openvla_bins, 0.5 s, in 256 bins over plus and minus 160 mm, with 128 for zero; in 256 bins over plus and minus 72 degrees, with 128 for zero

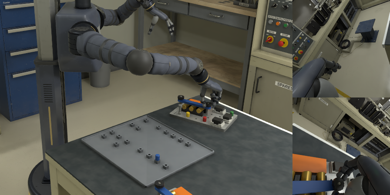R 277 27 1759, -2 91 40, 88 -18 44, 29, tips 15 24 124, 23 67 125, 6 68 125, -10 40 66, -22 39 60. L 76 -346 2133, -3 91 40, -100 -2 -4, 96, tips 15 12 123, 21 -106 124, 4 -106 125, -12 -107 122, -28 -104 102. Base. Camera 802, 3 -91 -41

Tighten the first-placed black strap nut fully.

128 128 129 128 128 128 22 129 142 124 127 120 126 128 120 125 128 128 126 129 128 126 128 128 128 128 128 128 255 128 128 128 128 128 128 128 128 128 128 128 128 128 128 128 128 128 128
